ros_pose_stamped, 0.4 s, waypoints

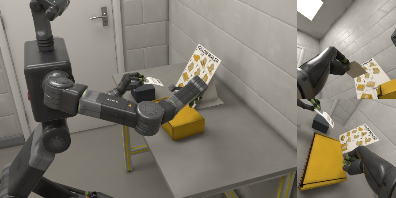R 591 -77 953, 7 19 -98, 36 91 20, 4, tips 15 37 124, 21 56 126, 4 56 125, -12 56 122, -28 58 109. L 433 160 985, 99 7 -7, -7 -1 -100, 0, tips 15 -40 124, 21 -51 126, 3 -52 125, -12 -47 121, -28 -49 109. Base. Camera 24 -1335 1802, 24 82 -51, 96 -29 -3
right_pose: {position: {x: 0.5912, y: -0.0773, z: 0.9526}, orientation: {x: 0.184, y: 0.978, z: 0.102, w: 0.015}}
right_gripper: {position: 0.0035}
right_thumb: {thumb_x: 0.0150, thumb_y: 0.0375, thumb_z: 0.1244}
right_index: {index_x: 0.0209, index_y: 0.0559, index_z: 0.1258}
right_middle: {middle_x: 0.0039, middle_y: 0.0562, middle_z: 0.1249}
right_ring: {ring_x: -0.0123, ring_y: 0.0565, ring_z: 0.1216}
right_little: {little_x: -0.0276, little_y: 0.0582, little_z: 0.1093}
left_pose: {position: {x: 0.4325, y: 0.1601, z: 0.9847}, orientation: {x: -0.536, y: 0.498, z: -0.464, w: 0.499}}
left_gripper: {position: 0.0000}
left_thumb: {thumb_x: 0.0147, thumb_y: -0.0404, thumb_z: 0.1242}
left_index: {index_x: 0.0208, index_y: -0.0507, index_z: 0.1258}
left_middle: {middle_x: 0.0035, middle_y: -0.0525, middle_z: 0.1245}
left_ring: {ring_x: -0.0122, ring_y: -0.0471, ring_z: 0.1206}
left_little: {little_x: -0.0276, little_y: -0.0489, little_z: 0.1091}
base: {forward: 0.0000, left: 0.0000, turn_left: 0.000}

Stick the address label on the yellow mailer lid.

right_pose: {position: {x: 0.5908, y: -0.0766, z: 0.9529}, orientation: {x: 0.189, y: 0.977, z: 0.101, w: 0.017}}
right_gripper: {position: 0.0034}
right_thumb: {thumb_x: 0.0151, thumb_y: 0.0375, thumb_z: 0.1244}
right_index: {index_x: 0.0203, index_y: 0.0557, index_z: 0.1257}
right_middle: {middle_x: 0.0047, middle_y: 0.0560, middle_z: 0.1253}
right_ring: {ring_x: -0.0123, ring_y: 0.0564, ring_z: 0.1216}
right_little: {little_x: -0.0275, little_y: 0.0582, little_z: 0.1093}
left_pose: {position: {x: 0.4494, y: 0.1130, z: 0.9847}, orientation: {x: -0.539, y: 0.495, z: -0.462, w: 0.501}}
left_thumb: {thumb_x: 0.0167, thumb_y: -0.0504, thumb_z: 0.1212}
left_index: {index_x: 0.0204, index_y: -0.0431, index_z: 0.1232}
left_middle: {middle_x: 0.0045, middle_y: -0.0475, middle_z: 0.1225}
left_ring: {ring_x: -0.0126, ring_y: -0.0473, ring_z: 0.1214}
left_little: {little_x: -0.0276, little_y: -0.0489, little_z: 0.1090}
base: {forward: 0.0000, left: 0.0002, turn_left: 0.000}
